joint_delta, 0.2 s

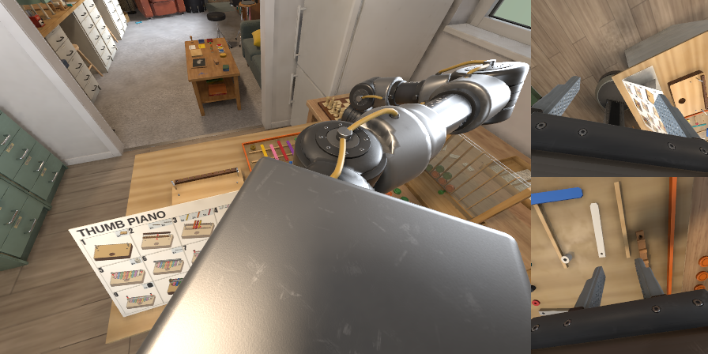R joints 88 129 -113 105 -65 -5 -68, 35 -676 878, 0 0 -100, -74 -67 0, 45. L joints 128 -11 -143 44 -83 67 130, 624 108 1249, 0 0 -100, 0 -100 0, 110. Torso joints 781. Head -66 52. Camera 81 -69 1470, 25 -56 -79, -91 -41 0

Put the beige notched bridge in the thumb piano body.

R489518494465517519448500 L499499497499502502500500 E501500
